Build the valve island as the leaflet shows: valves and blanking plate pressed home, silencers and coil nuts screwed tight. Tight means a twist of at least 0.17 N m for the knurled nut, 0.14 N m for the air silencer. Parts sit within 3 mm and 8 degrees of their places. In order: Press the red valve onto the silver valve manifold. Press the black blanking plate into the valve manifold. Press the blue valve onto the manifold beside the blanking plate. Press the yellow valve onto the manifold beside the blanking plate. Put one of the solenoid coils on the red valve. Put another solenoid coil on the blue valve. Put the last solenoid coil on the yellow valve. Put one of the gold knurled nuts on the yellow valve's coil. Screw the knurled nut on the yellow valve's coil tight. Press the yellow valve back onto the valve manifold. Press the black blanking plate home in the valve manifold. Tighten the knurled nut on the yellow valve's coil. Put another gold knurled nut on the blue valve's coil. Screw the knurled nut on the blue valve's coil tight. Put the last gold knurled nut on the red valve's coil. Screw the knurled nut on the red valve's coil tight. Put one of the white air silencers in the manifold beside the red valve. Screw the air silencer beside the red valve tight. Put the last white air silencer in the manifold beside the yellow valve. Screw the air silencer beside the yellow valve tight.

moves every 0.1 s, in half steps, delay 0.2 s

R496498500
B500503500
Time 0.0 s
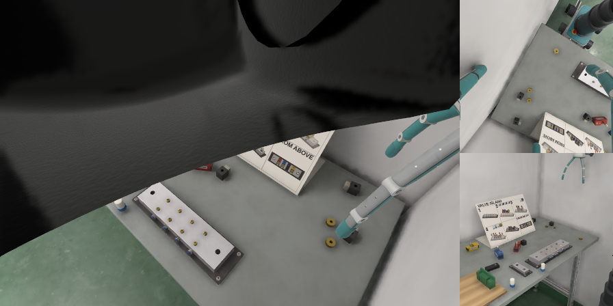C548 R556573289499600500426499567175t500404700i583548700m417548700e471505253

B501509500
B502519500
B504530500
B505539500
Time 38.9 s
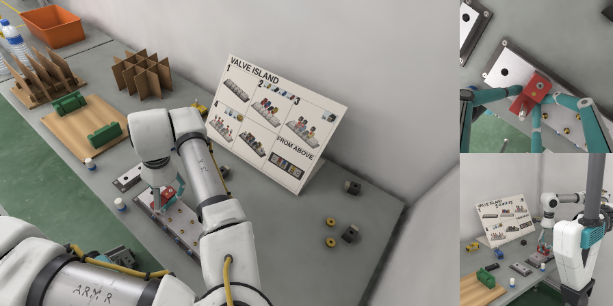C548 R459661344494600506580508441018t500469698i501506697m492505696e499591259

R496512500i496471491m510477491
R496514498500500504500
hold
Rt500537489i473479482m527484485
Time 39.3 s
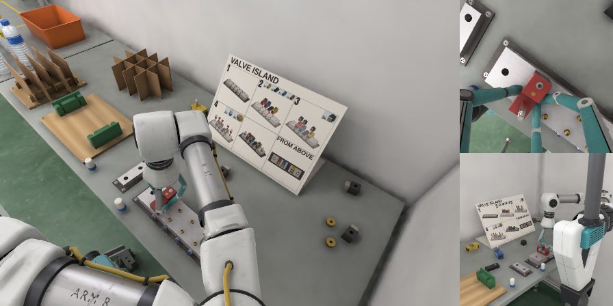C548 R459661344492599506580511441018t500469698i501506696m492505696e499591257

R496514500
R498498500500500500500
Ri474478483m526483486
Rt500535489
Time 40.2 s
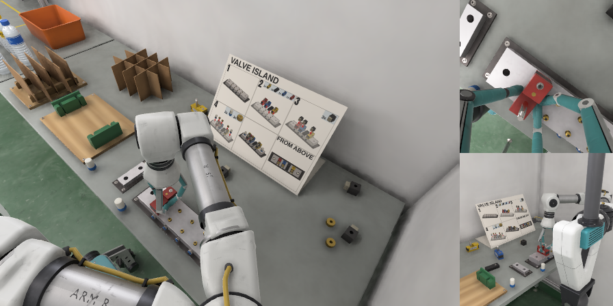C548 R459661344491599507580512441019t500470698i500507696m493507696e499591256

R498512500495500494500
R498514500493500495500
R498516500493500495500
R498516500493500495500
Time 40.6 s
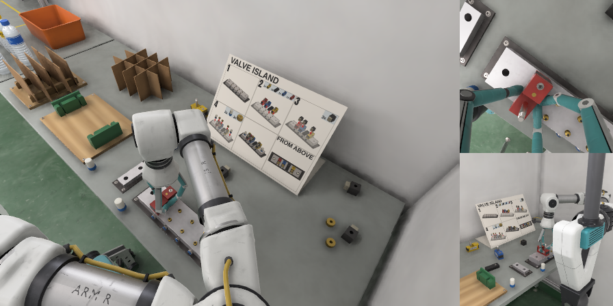C548 R459662344493600505580508441018t500470698i500507696m493506695e499591259

R498516500495502494500
Ri475478484
R500516498
hold
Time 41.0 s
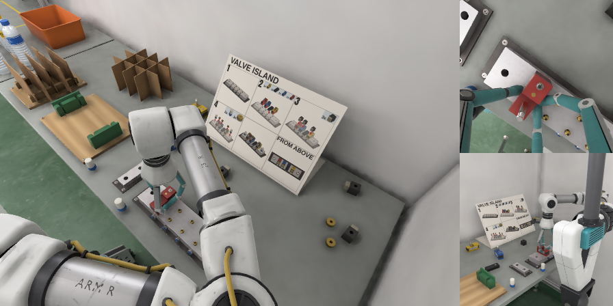C548 R459662344496600503580505441019t500470698i499507695m493507695e500591262

R500518498
hold
hold
R500516498
hold
R500516498
R500518498
hold
hold
R500516498
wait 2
R498504498t500525493i482484489m519487491
R500510498t500507499i495495498m506496498
R500508498t500499500i501500500m499500500
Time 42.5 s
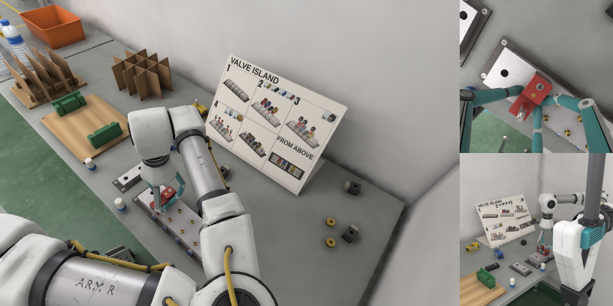C548 R459662344496600503580505441019t500470698i499507695m493507695e500592262

R500506498t500499500i501501500m499501500
R498500498t500499500i501501500m499501500
Rt500499500i501501500m499501500
Rt500495500i508503501m492505501
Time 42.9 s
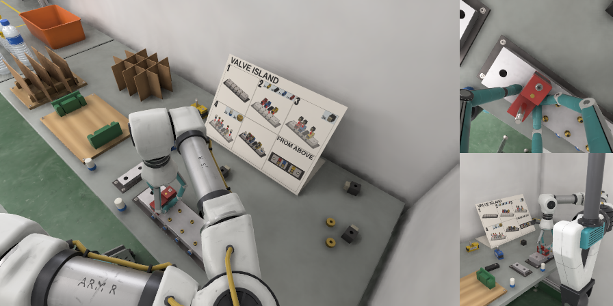C548 R459663344496600502580505440023t500467698i501508696m490507696e500592262

Rt500487500i521508502m482510502
Rt500484501i530512503m478511503
Rt500491501i524509502m484508502
Rt500499501m491504501
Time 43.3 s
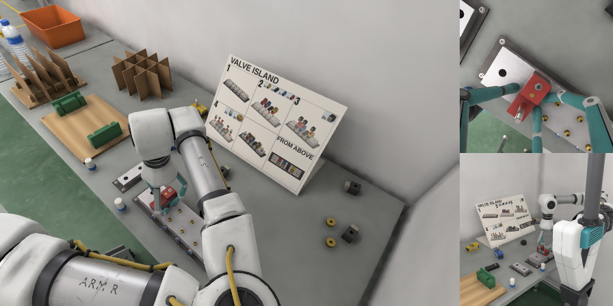C548 R459663344496600502580504440049t500457699i516514698m477515698e500592262

Rt500504500
Rt500504500i502500500
Rt500504500
Rt500504500
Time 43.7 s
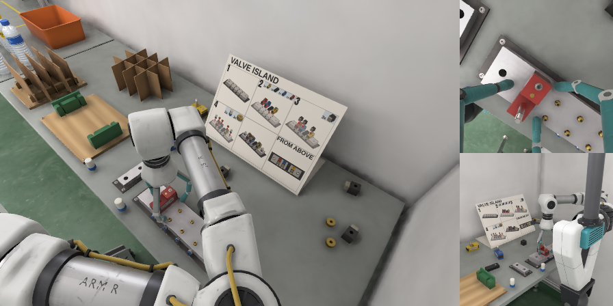C548 R459663344496600502580504440072t500454699i535521699m465521699e500592262

R496500500
Rt500502500
hold
R496498500
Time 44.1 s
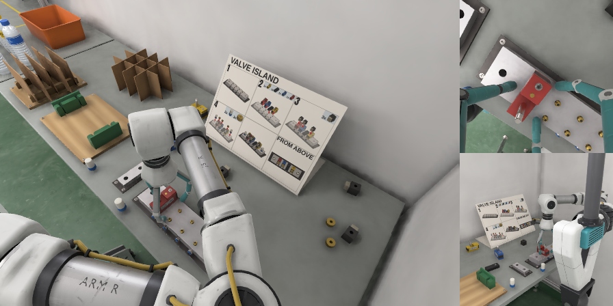C548 R459663344496600502580504440070t500458699i535521699m465521699e500592263

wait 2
R496480502
R496458502
R494430505500504498500
R491414507498510498500
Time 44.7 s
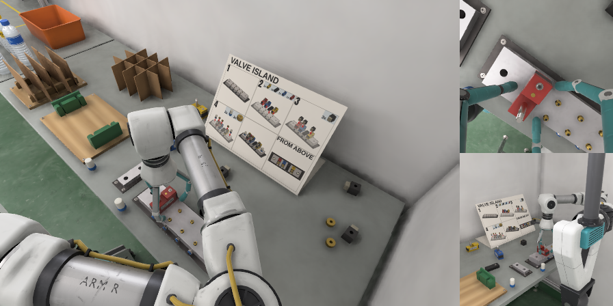C548 R459660344496600502580504440070t500459699i535521699m465521699e501591263

R484410522496520496500
R478418540495530494500
R472444551495538494500e509466579
R470472551498542496500
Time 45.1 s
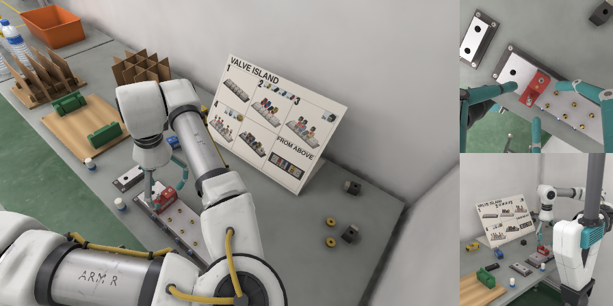C548 R457646347498600501574502432070t500459699i535521699m465521699e502586271

R470492549498544498500
R472500549500542498500
R477500552500542500500
R475500554502542500500
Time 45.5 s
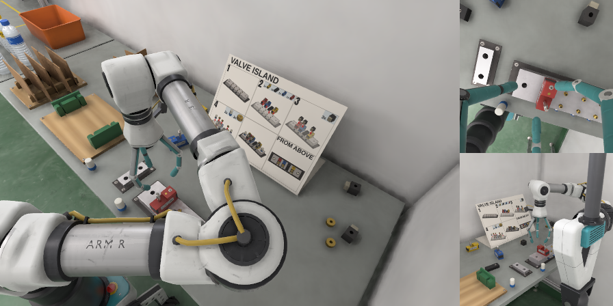C548 R453643356500600499553499415070t500459699i535521699m465521699e503582285

R473498555502542500500
R471498555500542500500e495488559
R471498555500542500500
R471498555500542500500
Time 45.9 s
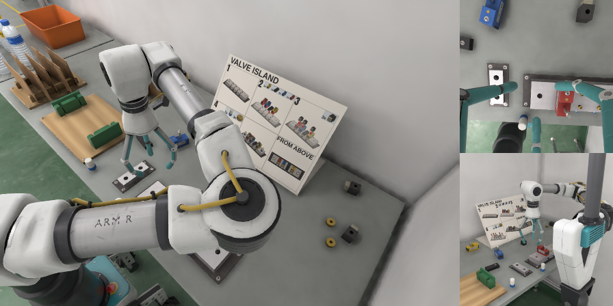C548 R449643366500600500530500404070t500459699i535521699m465521699e502581297

R469498557502542500500
R467502557502544500500
R469502559500544498500
R471502559500542500500
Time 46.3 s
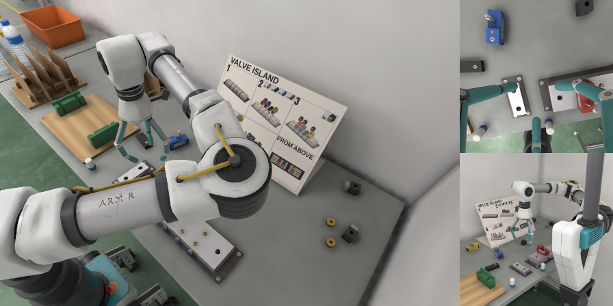C548 R444643376500600500504500400070t500459699i535521699m465521699e500579309

R471502559500542500500
R469502557502542500500
R469506559502542500500
R467512559502542500500
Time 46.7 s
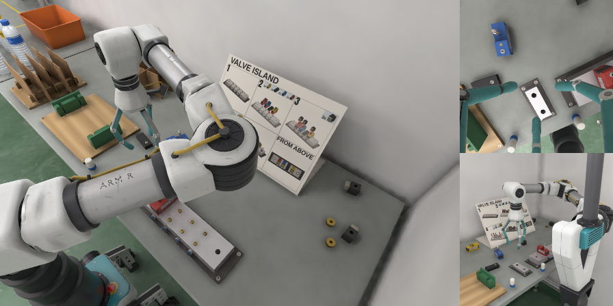C548 R439644386499600499477499403070t500459699i535521699m465521699e497578320

R465522559500542500500
R463532560500542498500
R461542560500542498500
R461550560502542500500
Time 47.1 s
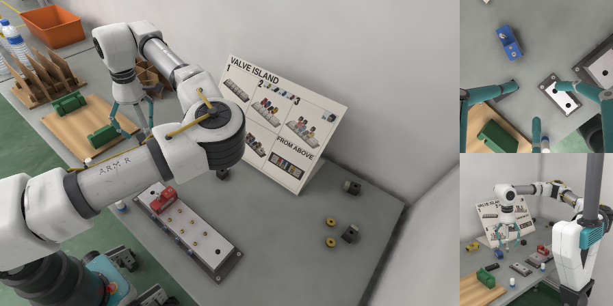C548 R434647397500600499453499412070t500459699i535521699m465521699e492579331

R461554560502542500500
R463556558502542500500
R466550549502536500500
R471538539502528500500
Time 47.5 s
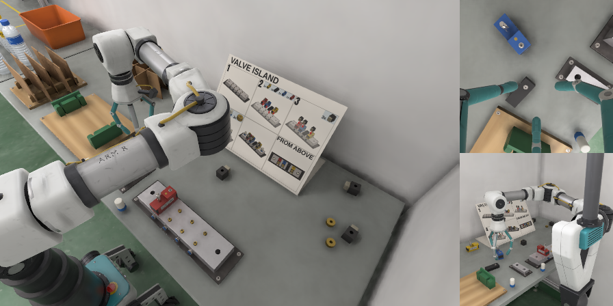C548 R428657408500600499431499427070t500459699i535521699m465521699e486583342

R482522522
hold
hold
R498498498500500500500
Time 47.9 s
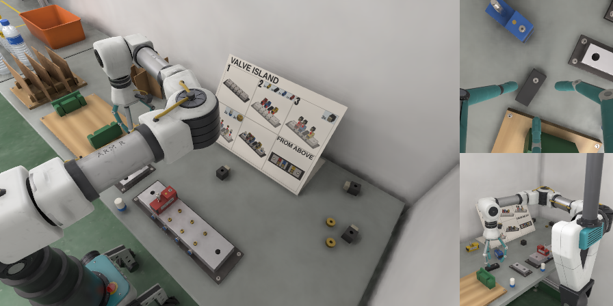C548 R424662413500600500423500436070t500459699i535521699m465521699e482586347

hold
hold
R498502500
R498506500
R498512502
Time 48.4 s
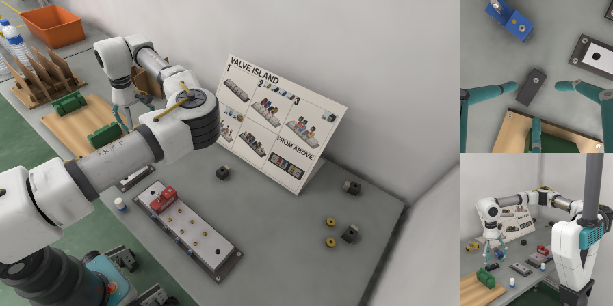C548 R424662413500600500423499436070t500459699i535521699m465521699e482586346

R496514500
R496514500
R496512500
R498512500
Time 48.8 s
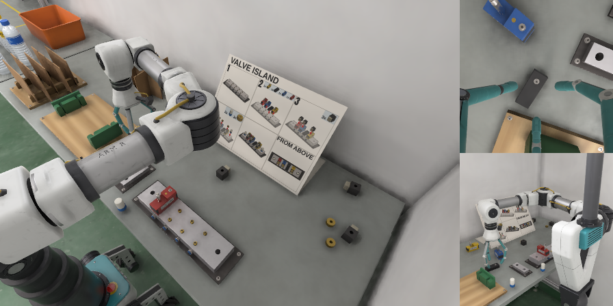C548 R424665413500600500423499436070t500459699i535521699m465521699e482588347

R498512500
R498512500
R498512500
R498512500
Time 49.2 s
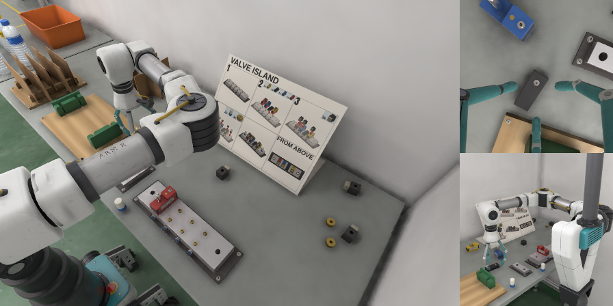C548 R424667413499600500423499436070t500459699i535521699m465521699e482589347

R498512500
R498512500
R496512500
R496510498
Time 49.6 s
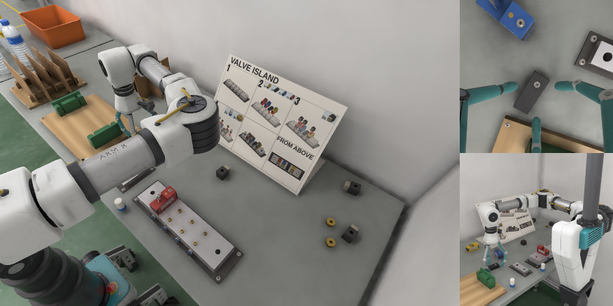C548 R424670413500600500423499436070t500459699i535521699m465521699e482590347

hold
hold
hold
Rt500504500i497498500m503498500
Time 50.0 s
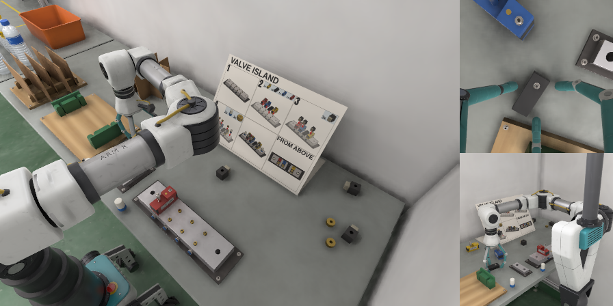C548 R424671413500600500423499436070t500459699i535521699m465521699e482591347

Rt500505500i496498500m504498500
R498498500t500505500i496498500m504498500
Rt500505500i496498500m504498500
Rt500505500i496497500m504497500
Rt500505500i496497500m504497500
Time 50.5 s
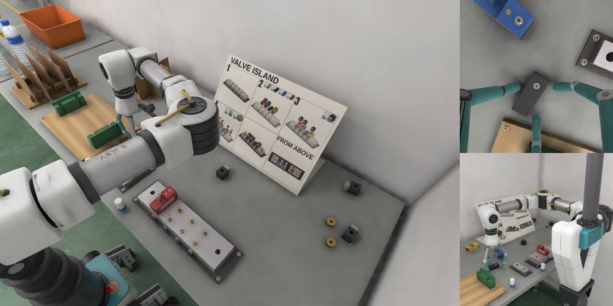C548 R424671413500600500423499436060t500464700i532518699m468519699e482591347

Rt500505500i496497500m504497500
Rt500505500i496498500m504498500
Rt500505500i496498500m504498500
Rt500505500i496498500m504498500
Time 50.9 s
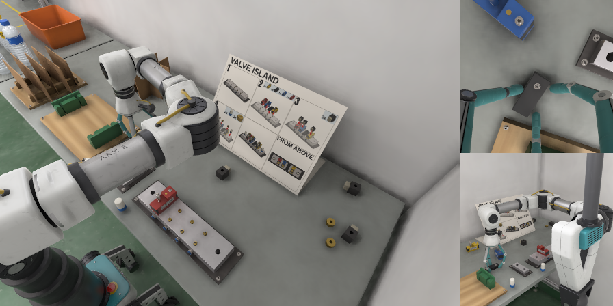C548 R424671413500600500423499436048t500471700i527515699m473515699e482591347

Rt500501500i496497500m504498500
Ri496497500m499500500
Ri495497500m499500500
Rt500511497i491494497m510493497
Rt500524493i477486491m526484491
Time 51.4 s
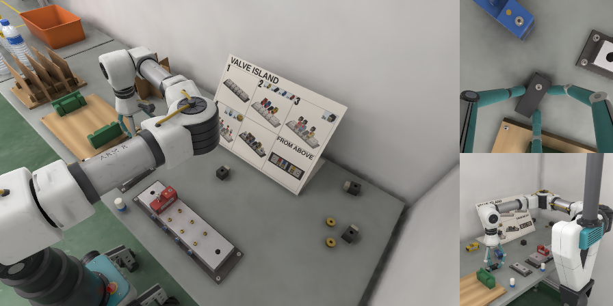C548 R424671413500600500423499436041t500473700i522513700m476514700e482591347

Rt500534487i466478483m537478483
Rt500534487i471477485m529478486
Rt500535487i475478486m524478486
Rt500534488i477477487m521477488
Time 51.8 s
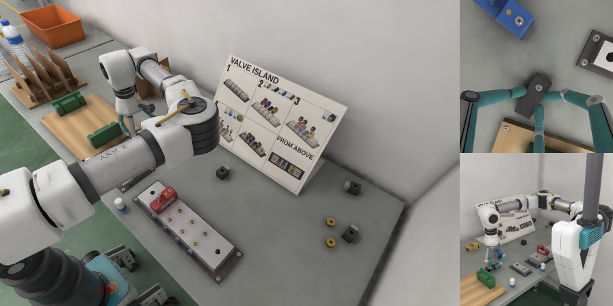C548 R424671413500600500423499436021t500476699i505512695m495512695e482591347

Ri478477487
hold
hold
hold
